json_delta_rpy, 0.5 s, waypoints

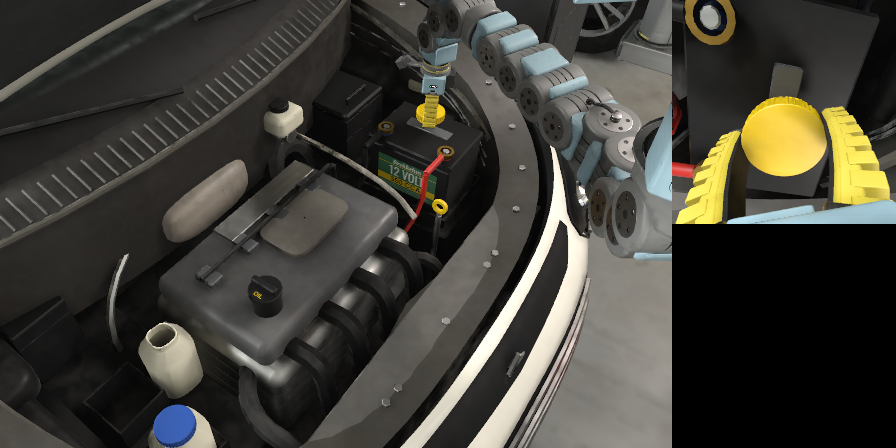R 691 -422 225, 0 -1 -100, 43 -90 1, 65. Base. Camera 145 703 1135, 42 -55 -73, -81 -59 -2

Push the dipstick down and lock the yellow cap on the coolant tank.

{"arm": {"position": {"x": 44.6, "y": 84.9, "z": 51.6}, "rotation": {"roll": 0.2, "pitch": 0.5, "yaw": -8.9}, "grip": 0.61}, "base": {"forward": 0.0, "left": 0.1, "turn_left": 0.0}}
